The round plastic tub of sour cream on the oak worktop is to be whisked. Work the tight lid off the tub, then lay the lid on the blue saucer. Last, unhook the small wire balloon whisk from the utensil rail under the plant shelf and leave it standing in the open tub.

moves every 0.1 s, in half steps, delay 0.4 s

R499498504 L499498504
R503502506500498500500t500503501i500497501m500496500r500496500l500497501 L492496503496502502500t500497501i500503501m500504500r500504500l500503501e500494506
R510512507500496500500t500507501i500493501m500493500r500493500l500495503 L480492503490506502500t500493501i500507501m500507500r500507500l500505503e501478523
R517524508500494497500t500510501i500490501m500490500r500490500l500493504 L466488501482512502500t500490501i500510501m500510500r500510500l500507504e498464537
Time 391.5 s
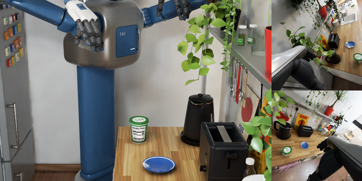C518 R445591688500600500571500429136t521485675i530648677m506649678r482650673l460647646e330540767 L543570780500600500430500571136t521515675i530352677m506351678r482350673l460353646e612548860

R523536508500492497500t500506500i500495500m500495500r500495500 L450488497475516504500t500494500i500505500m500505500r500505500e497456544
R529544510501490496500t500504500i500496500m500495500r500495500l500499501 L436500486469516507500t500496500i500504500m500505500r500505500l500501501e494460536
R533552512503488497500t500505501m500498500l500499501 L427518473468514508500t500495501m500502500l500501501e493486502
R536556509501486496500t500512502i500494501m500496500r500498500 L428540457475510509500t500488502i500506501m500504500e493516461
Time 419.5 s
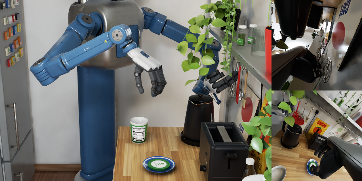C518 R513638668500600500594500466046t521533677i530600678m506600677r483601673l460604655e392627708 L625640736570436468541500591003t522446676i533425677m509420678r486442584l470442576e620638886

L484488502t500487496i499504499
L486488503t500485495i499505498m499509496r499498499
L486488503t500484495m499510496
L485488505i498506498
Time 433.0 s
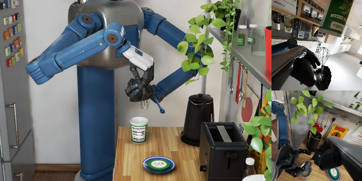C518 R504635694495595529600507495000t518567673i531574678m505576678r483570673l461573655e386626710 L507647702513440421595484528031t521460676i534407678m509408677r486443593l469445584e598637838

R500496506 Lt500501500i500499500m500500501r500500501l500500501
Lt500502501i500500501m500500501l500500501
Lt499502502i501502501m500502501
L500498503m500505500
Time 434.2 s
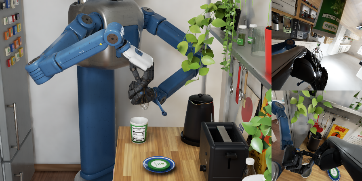C518 R504635694495595530600507495000t517567673i530574678m505576678r483570673l461573655e386626710 L509648698513440421595484528008t521449677i534419679m509418678r486443594l470445585e596637835

Lt503474491i497508496m499513494r500500496
Lt502479493i498507497m499512495r500500496l501499496
Lt501485495i499505498m500510496r500500496l501499496
Lr500500496
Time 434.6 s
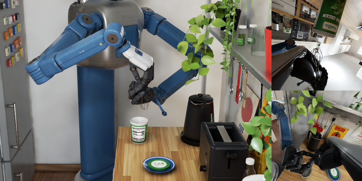C518 R504635694495595530600507495000t517567673i530574678m505576679r483570673l461573655e386626710 L509648698513440421595484528003t521447677i533426677m509420678r486443593l470445584e596637835

Lm500511495r500499496l500499497
L503500503r499499496l500499497
hold
Lt500484494r499499496l500499497
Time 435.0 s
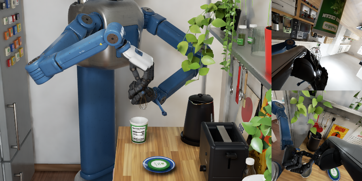C518 R504635694495595530600507495000t517567673i530575678m505576679r483570673l461573655e386626710 L509648698513440421595484528000t522445676i533427677m509419678r486443588l470444578e596637835

Rt506509497i499489496 Lt501481493i498506497m499512494
Rt506511496i498488495m501493496 Lt501479492i498507497m499514494l500499498
Rt506509497i498489496m501494497r500501500l500501500 Lt501478491m499514493r500498498l500499499
Rt505499500i499496498m501497498r500505500l499505500 Ll500499499
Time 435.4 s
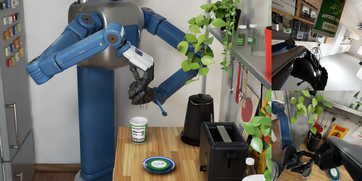C518 R504635694495595530600507495000t517567673i530575678m505576679r483570673l461573655e386626710 L509649698513440421595484528001t522445676i533427677m509419678r486442583l470443575e596637835

R497496503t504489503i500503499m501502499r500509500l499510500 Lt501478492
R496494504t504485504i500505500m501503499r500510500l499509500
R494492503t503488504i499503500m500501499r500505500l500505500
R496492502t501492501i499504500m500501498r500504500l501503500
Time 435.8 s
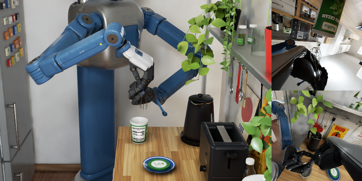C518 R504635694495595530600507495000t517568673i530575678m505577679r483570673l461573655e386626710 L509649698513440421595484528000t522444676i533427677m509420678r486440580l469441573e596637835

R497488500t500496500i499504500m501500498r500503500l501503500 L499498504
R499484499t500495500i499506500m501502498r500505500l500505500
R500480497t500497500i499503500m501499498r500502500l500503500
R500476494t500495500i498506500m501501498r500504500l500505500
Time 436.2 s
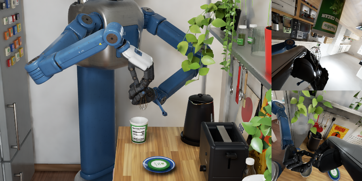C518 R503635694495595530600507495005t521554677i530580678m505582679r483580673l460583655e385625710 L509648698513440421595484528000t522444676i533427677m509420678r486440580l469441572e596637835

R501472493t500493500i498509499m502504498r500507500l500507500
R503470494t500490500i498514499m502509498r500510500l500509500
R504470493t500491500i499514499m502511499r500509500l500508500
R508468491496500499500i499512500m501509500 Lt498485495i499504499m499511496r500499499
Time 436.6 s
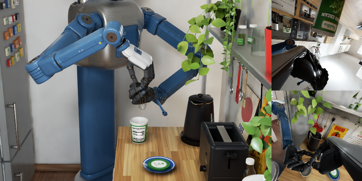C518 R503633693494595530600507495015t521550676i530584678m505586678r483584673l461587655e386625710 L509648698513440421595484528000t522444676i533427677m509420678r486440580l469441572e596636835

R514468494487500499500i501504501m500506501l500503500 Lt498486495m499510495
R516472501479500499500t501498500m499504501r500501500l500502500
R514476505472500498500i501495501m499499501 Lt498486495
R514480508470500497500m499497501
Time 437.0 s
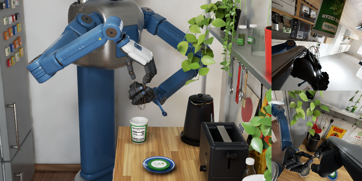C518 R503627691495595530600507495037t521539676i528599677m507596676r483595672l461597655e388623708 L509649698513440421595484528000t523444676i533426677m509420678r486440580l469441572e596637836

R512484508474498498500i500496500m499496501
R509490505482498499500
R504492504490500499500
hold
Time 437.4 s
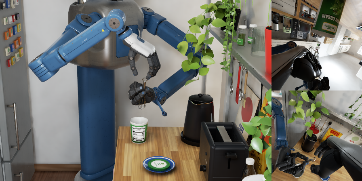C518 R506622689496599514600505494041t522537676i529599678m506600677r483596673l461599655e391621707 L509649698513440421595484528000t522444676i533426677m509420678r486439579l469441572e596637836

hold
Lt497486495
hold
R503506506497498503500i500501500l500499500
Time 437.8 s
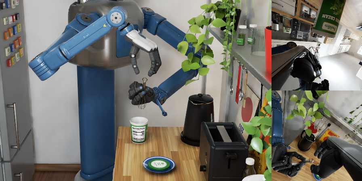C518 R508621689497600502600503494039t522537676i529596678m505596678r483596673l461600655e391620707 L509649698513440421595484528000t522444676i533426677m509420678r486439579l469441572e596637835

R507524507495496506500t500504500i500499500m500498500
R507536510493496507500t499500500i501500500r500499500
R505538513495498506500t500503500i500496500m500495500r500495500l500496500
R502536518494498503500t500503500i500496500
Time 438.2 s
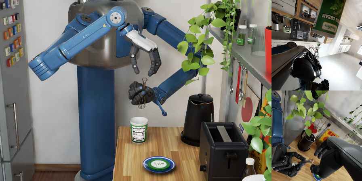C518 R508621689497600502600503494038t522537676i529596678m505596678r483596673l461600655e391620707 L509649698513440421595484528000t522444676i533426677m509420678r486439579l469441572e596637835

R498534520r500497500
R498530520i500499500
R498526517t500507498i500497499m500498499 Lt496487495i500503498m500511495
R499518516t500499500i500501500m501500500
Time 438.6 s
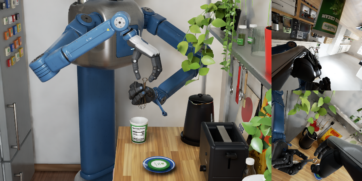C518 R509628690492600498600507496035t521538676i530596678m505594678r483595673l461598655e392621707 L509649698513440421595484528000t522444676i533426677m509420678r486439579l469441572e596637835

Rt500503500i500498500m500499500
Rt500507499i500496500m500498500
Rt500498501i500501501m500499500r500499500l500498500
R500498503t500499501i500499501m500496500r500495500l500495500 Li499502500
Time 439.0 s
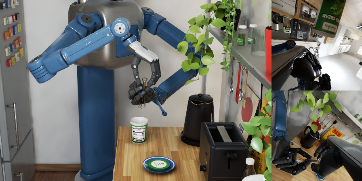C518 R508636694492600497600508496025t522545675i530591677m505590678r483592673l461595655e388624708 L509649698513440421595484528000t522444676i533427677m509420678r486439579l469441572e596637835

Rt499500501i500497500m500496500l500494500
Ri500494500m500495500r500495500l500494500
Rt500504500i500494500m500495500r500495500l500494500
Rt500504500i500495500m500495500r500495500l500494500
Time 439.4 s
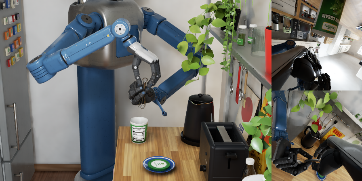C518 R509636694492600497600508496023t522546676i530590678m506589678r483591673l461594655e388624709 L509649698513440421595484528000t522445676i533427676m509420678r486439579l469441572e596637835

Rt500504500i500494500m500495500r500495500l500494500
Rt500504500i500494500m500495500r500495500l500494500
Rt500504500i500494500m500495500r500495500l500494500
Rt500504500i500499499m500495500r500495500
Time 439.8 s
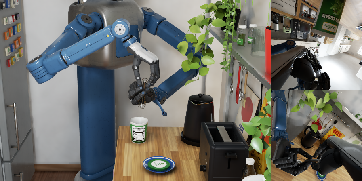C518 R509637694492600497600508496016t521548676i530585678m506584678r483585673l461587655e388624709 L509649698513440421595484528000t522445676i533427677m509420678r486439579l469441572e596637835

Rt500502499i500497499m500500499r500494500l501496500
Rt501508497i500494498m500500499
Rt501510497i500492498m500499499
Rm500498499
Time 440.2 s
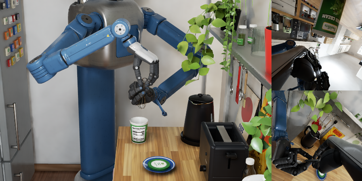C518 R509636694492600497600508496005t521552677i530579679m506577678r483578673l460578655e388624709 L509649698513440421595484528000t521445676i533427677m509420678r486439579l469441572e596637835

Ri499492497m500497499r500499500
Rt501510497i499491497r500498500l500499500
Rm500497499
Rt501511497
R500498503
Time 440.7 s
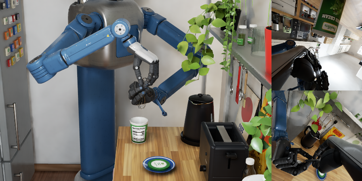C518 R509637694492600497600508496003t521554676i530579679m506577678r483573673l461575655e388624709 L509649698513440421595484528000t521445676i533427677m509420678r486439579l469441572e596637835

Ri499491497
Rt501512496m501497499
Lt495487495i500502499m499512494
Ri499490497
Lt498493498i500501500m499506497
Lt501500500i499500500m500500501
Lt500501500i499499500m500499500
Li500499500
Lt499501500i500499500m500499499
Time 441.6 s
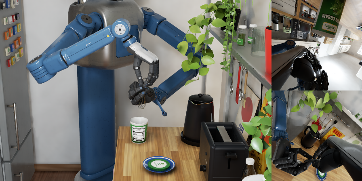C518 R509637694492600497600508496002t521554676i530579679m506576678r483571673l461574655e388624709 L509649698513440421595484528000t521445676i533427677m509420678r486439579l469441572e596637835

Lt499501500i500499500
Lt499505500i500495500m500495500r500500501l500500501
Lt500509500i501488500m500491500r500501502l500501502
Lt500512501i501481500m500489500r500503509l501503507
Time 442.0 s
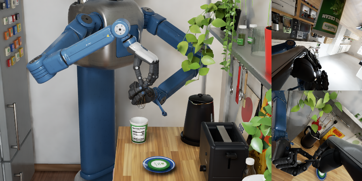C518 R509637694492600497600508496002t521554676i530578679m506576678r483571673l461574655e388624709 L509649698513440421595484528003t522446676i533425677m509418679r486439579l469441572e596637835

Lt500510501i500480500m500492500r500502506l501502505
Lt500506500i499490500r500504506l501502507
Rt502509497i499492497 Li500500501m500499500r500502505l501501506
Ri499493497
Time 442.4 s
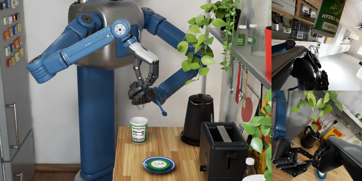C518 R509637694492600497600508496002t521554676i530578679m506576678r483571673l461574655e388624709 L509649698513440421595484528010t521449676i533421677m509415678r486439580l468441573e596637835

Lt500501500r500500503
Li500502500r500499502l500500501
Lr500499502
hold
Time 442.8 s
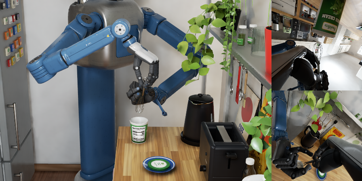C518 R509637694492600497600508496001t521555676i530578679m506576678r483571673l461574655e388624709 L509649698513440421595484528035t521460676i533402678m509405678r486444589l469444581e596637835

Ll501500501
L496492513r500500501
L488482530e507498507
L483478550e515500517
L481480567e519506526
